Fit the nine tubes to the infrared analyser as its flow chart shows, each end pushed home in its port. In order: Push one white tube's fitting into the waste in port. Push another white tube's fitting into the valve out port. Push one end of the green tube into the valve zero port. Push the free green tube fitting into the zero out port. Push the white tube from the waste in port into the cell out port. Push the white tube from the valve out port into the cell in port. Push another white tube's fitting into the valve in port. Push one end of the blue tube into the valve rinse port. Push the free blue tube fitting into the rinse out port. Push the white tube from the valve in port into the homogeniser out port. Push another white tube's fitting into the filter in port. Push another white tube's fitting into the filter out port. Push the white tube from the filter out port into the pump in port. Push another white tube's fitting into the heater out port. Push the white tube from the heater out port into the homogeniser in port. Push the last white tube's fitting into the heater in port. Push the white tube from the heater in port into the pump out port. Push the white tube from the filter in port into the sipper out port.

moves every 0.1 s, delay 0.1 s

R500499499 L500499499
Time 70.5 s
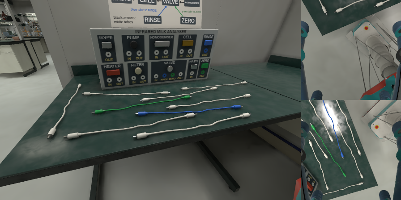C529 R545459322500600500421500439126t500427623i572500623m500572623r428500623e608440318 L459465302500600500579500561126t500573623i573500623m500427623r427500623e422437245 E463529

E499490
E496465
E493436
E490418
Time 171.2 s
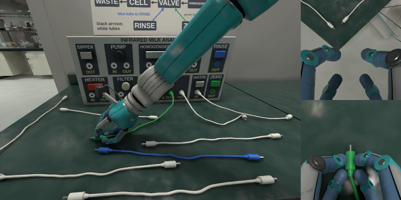C526 R466562322429570494544550574016t500485623i515500623m500515623r485500624e547471300 L421482284500600500600500508040t500527623i527500623m500473623r473500623e364444243 E495526

Rt500505500i494500500r506500500
Rt500506500i494500500m500500499r500500499
Rt500506500i494500500
R500499499t500506500i493500501
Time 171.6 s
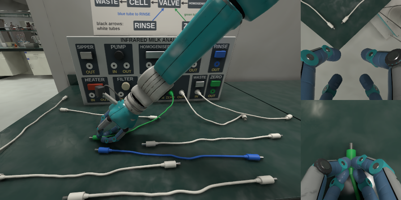C526 R466562321429570494544550574007t500492624i508500624m500513624r487500624e547471300 L421482284500600500600500508040t500527623i527500623m500473623r473500623e364444243 E495526

R500500499t500503498i494500499m500496499r504500499
Rt500508495i488500493m500488496r512500496
Ri488500492
Rr511500495
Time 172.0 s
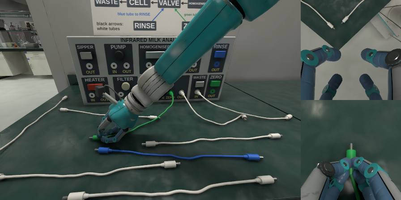C526 R466562322429570494544550575004t500493624i507500626m500511623r489500623e547471300 L421482284500600500600500508040t500527623i527500623m500473623r473500623e364444243 E495526

hold
hold
hold
R500501499
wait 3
R500500499
hold
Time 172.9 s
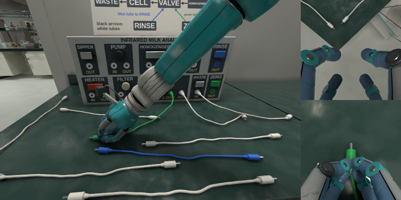C526 R466562322429570494544550575003t500494624i507500625m500510623r489500623e548471300 L421482284500600500600500508040t500527623i527500623m500473623r473500623e364444243 E495526

hold
R500495499
R501491499
R502485500m500491495
R504482500500501500500t500508496i488500493m500490495r510500495
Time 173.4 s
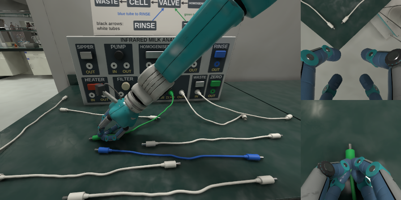C526 R466560321429570494544550574002t500494624i506500624m500510623r490500623e548468300 L421482284500600500600500508040t500527623i527500623m500473623r473500623e364444243 E495526

R506480502500502500500t500509495i487500492m500489494r512500494
R508480504500503501500i486500491m500488493r513500493
R510482504500503501500t500510494i484500490m500487492r514500492
R512484504500503501500t500511493i483500489m500485491r515500491
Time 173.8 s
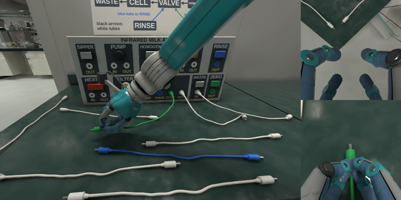C526 R469553323429570497546550573002t500495624i506500624m500510623r490500623e551463301 L421482284500600500600500508040t500527623i527500623m500473623r473500623e364444243 E495526

R512486505500502501500t500512493i482500489m500484491r516500491
R511488505500502501500t500513492i481500487m500483489r518500489
R509491504i480500487m500482489r519500489
R507493502500501501500t500514491i479500485m500481487r520500487
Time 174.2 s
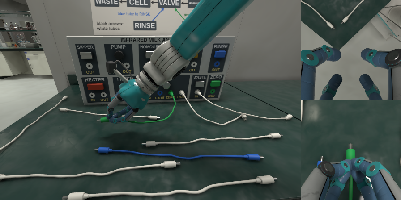C526 R474547325428569499548551571001t500495623i506500624m500510623r490500623e557458302 L421482284500600500600500508040t500527623i527500623m500473623r473500623e364444243 E495526

R504496501i478500484m500480486r521500486
Rt500515490i476500483m500478486r522500485
Rt500516489i476500482m500477484r523500484
Rt500517489i475500481r524500483
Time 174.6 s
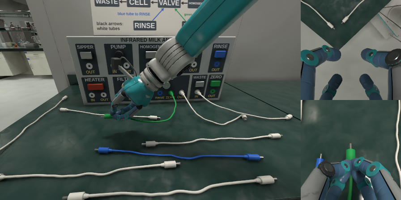C526 R475546326427568500548551571000t500496623i506500624m500509623r491500623e559457302 L421482284500600500600500508040t500527623i527500623m500473623r473500623e364444243 E495526

R501497499500501500500t500517488i473500480m500475482r525500482
R505492501500503500500t500518487i472500478m500475481r526500481
R511486503501506500500t500519487i471500477m500474480r527500480
R518480504501510500500t500519486i470500476m500473479r528500479
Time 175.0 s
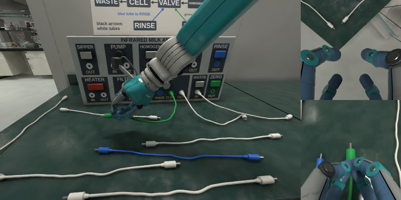C526 R476545326427568501550552570000t500496622i506500624m500509623r491500623e561456302 L421482284500600500600500508040t500527623i527500623m500473623r473500623e364444243 E495526

R522475505500512500500t500520486i469500475m500472478r529500478
R524473506500513501500t500520485i469500473m500471477r530500476
R525474507500514501500t500521484i468500472m500470475r531500475
R526478507500514500500
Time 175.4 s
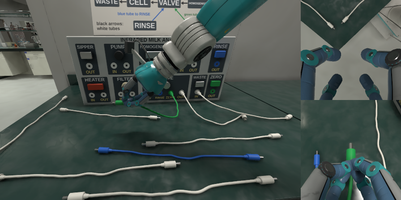C526 R485536329428568514561551561000t500497622i506500624m500509623r491500623e574450301 L421482284500600500600500508040t500527623i527500623m500473623r473500623e364444243 E495526

R527480508500514500500
R527484507500514501500e533500493
R527488506500514501500
R528493507500514500500
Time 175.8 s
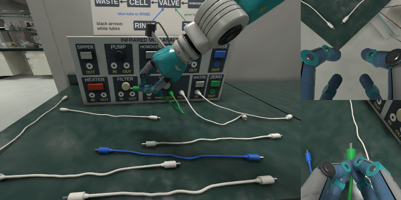C526 R497528333432567530572552546000t500497622i506500624m500509623r491500623e589448298 L421482284500600500600500508040t500527623i527500623m500473623r473500623e364444243 E495526

R527496507501514500500
R528498506501515500500
R530498505500516500500e524510492
R531498506500516501500
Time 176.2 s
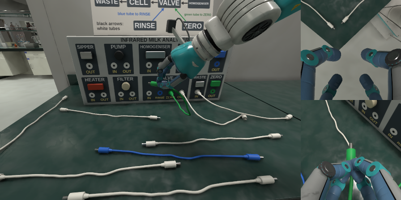C526 R510526337441567544580552529000t500497622i506500624m500509623r491500623e601453295 L421482284500600500600500508040t500527623i527500623m500473623r473500623e364444243 E495526

R532498506501516501500e521507490
R533499506501516500500
R532499507500516500500
R531499507500516500500
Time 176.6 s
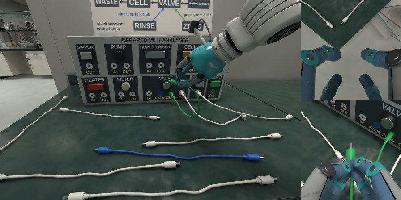C526 R524526340453566558585552509000t500497622i506500624m500509623r491500623e611456291 L421482284500600500600500508040t500527623i527500623m500473623r473500623e364444243 E495526

R531498508501516500500
R529498509501516500500e509501494
R528499510500516500500
R527500511500513500500
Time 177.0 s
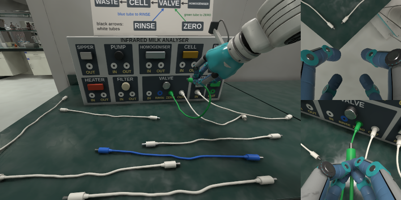C526 R538527344468566568584553489000t500497622i506500624m500509623r491500623e617458287 L421482284500600500600500508040t500527623i527500623m500473623r473500623e364444243 E495526

R528502512500509500500 L500499499
R527505514500507500500
R526509515500507500500e506504496
R526513515501507500500
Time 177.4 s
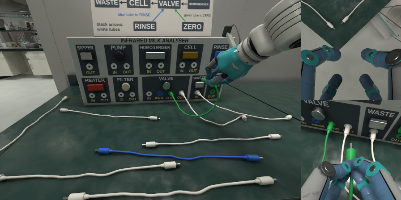C526 R551529350479566572581553475000t500497622i506500624m500509623r491500623e620460284 L421482284500600500600500508040t500527623i527500623m500473623r473500623e364445243 E495526

R526515515501507500500
R525517514500506500500
R524518514500506500500
R522518514500506500500e498510502
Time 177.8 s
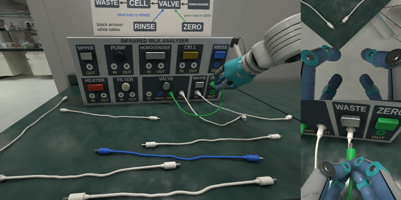C526 R562536357486566574578553468000t500497622i506500624m500509623r491500623e622464283 L421483284500600500600500508040t500527623i527500623m500473623r473500623e364445242 E495526

R519518514500506500500 Le500502501
R517516515500506500500
R516513516501505500500
R512516516
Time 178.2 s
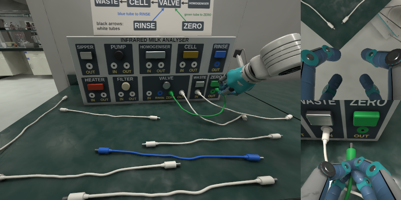C526 R571544364493565575575553461000t500497622i506500624m500509623r491500623e621468285 L421482284500600500600500508040t500527623i527500623m500473623r473500623e364445243 E495526

R507511518500501500500
R503508516
R502505511
R501502505
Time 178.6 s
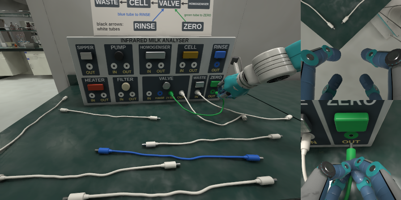C526 R575550371495566575574553459000t500497622i506500624m500509623r491500623e618473287 L421482284500600500600500508040t500527623i527500623m500473623r473500623e364445243 E495526

hold
hold
hold
R500498500501500500500
R499499502502499500500
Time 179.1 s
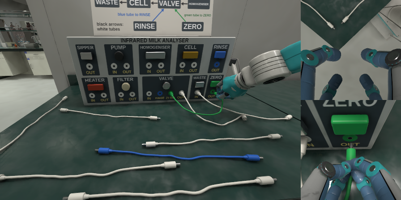C526 R575551373495565575574553459000t500497622i506500624m500509623r491500623e617474288 L421482284500600500600500508040t500527623i527500623m500473623r473500623e364445243 E495526

R499500503503498500500
R499499503503498500500
R500499502502498500500
R500498501
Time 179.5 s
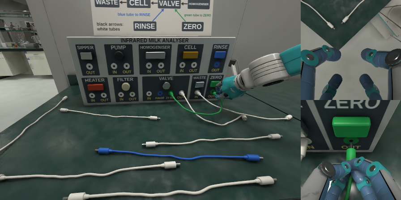C526 R575552374494563578575554462000t500497622i506500624m500509623r491500623e617476288 L421482284500600500600500508040t500527623i527500623m500473623r473500623e364445243 E495526

R500498501
R500498501
R500498501
R500498501
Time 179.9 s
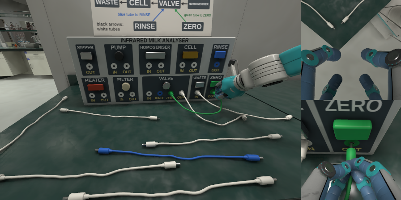C526 R575552375493562578575555463000t500497622i506500624m500509623r491500623e617477288 L421482284500600500600500508040t500527623i527500623m500473623r473500623e364445243 E495526

R500498502
R500498503
R499498504t500523481i464500466m500467470r534500470
R499499503t500523482i465500468m500467472r533500472
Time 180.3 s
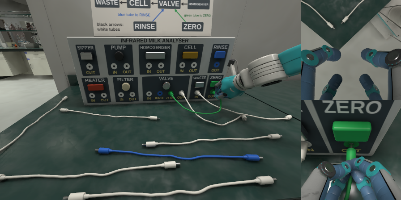C526 R575552376493562578575555463000t500497622i506500624m500509623r491500623e617477289 L421482284500600500600500508040t500527623i527500623m500473623r473500623e364445243 E495526

R499498502t500521484i467500472m500470475r531500475
R499498502
R499498503
R499498503
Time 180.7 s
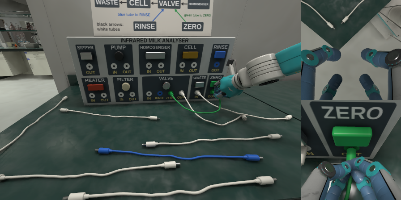C526 R575552377493562578575555463000t500497622i506500624m500509623r491500623e616477289 L421482284500600500600500508040t500527623i527500623m500473623r473500623e364445243 E495526

R500498503
R499498504t500523481i464500466m500467470r534500470
R499498505t500526478i462500461m500464465r536500465
R500499500t500528475i460500456m500462461r538500460
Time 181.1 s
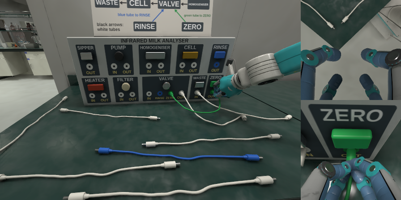C526 R575552378493563578575554463000t500497622i506500624m500509623r491500623e615477290 L421482284500600500600500508040t500527623i527500623m500473623r473500623e364445243 E495526

hold
L500499500
hold
hold
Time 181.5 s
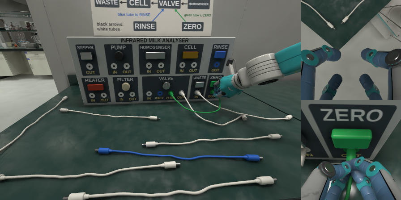C526 R575552378493562578575555463000t500497622i506500624m500509623r491500623e615477289 L421482284500600500600500508040t500527623i527500623m500473623r473500623e364445243 E495526

hold
Rt500527476i461500458m500462462r538500462
R499499500t500517485i470500472m500471475r529500475
R499499499t500499497i493500492m500492493r508500493
Rt500486501i510500499m500507500r492500500
Rt500486502i511500500m500509500r490500500
Rm500510501r490500501
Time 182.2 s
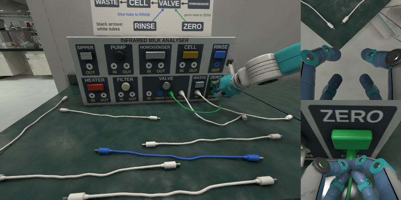C526 R575552378493562578575555463008t500490621i510500622m500511622r489500622e615477289 L421482284500600500600500508040t500527623i527500623m500473623r473500623e364445243 E495526

Ri506500501m500509501r493500501
Rm500503501r498500501
Rm500500501
R501497498m500498500r501500500
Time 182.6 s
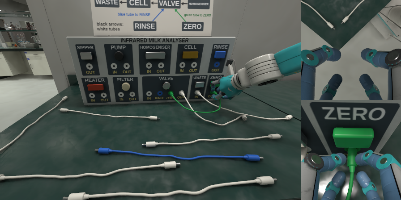C526 R574552378493562578575555463024t500482623i517500623m500520623r481500623e615477289 L421482284500600500600500508040t500527623i527500623m500473623r473500623e364445243 E495526

R501497497m500498500
R501495496r501500500
R501493495
R500490494
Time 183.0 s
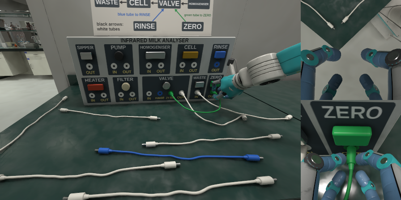C526 R575551377493562578575555463022t500482623i518500623m500518623r482500623e616477289 L421482284500600500600500508040t500527623i527500623m500473623r473500623e364445243 E495526

R501488494
R501488494
R501491494
R500494496
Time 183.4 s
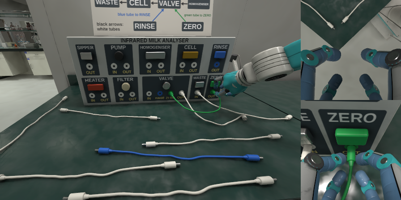C526 R575547374493562578575555463022t500482623i518500623m500518623r482500623e618474287 L421482284500600500600500508040t500527623i527500623m500473623r473500623e364445243 E495526

hold
R500498500
hold
R502498498500501500500
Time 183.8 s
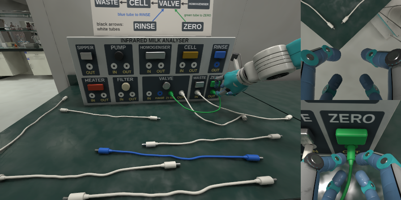C526 R575547374493562578575555463022t500482623i518500623m500518623r482500623e619473287 L421482284500600500600500508040t500527623i527500623m500473623r473500623e364445243 E495526

R508496494499504501500
R516493489499507501500
R525491484498511500500e512489490
R531492480497514500500
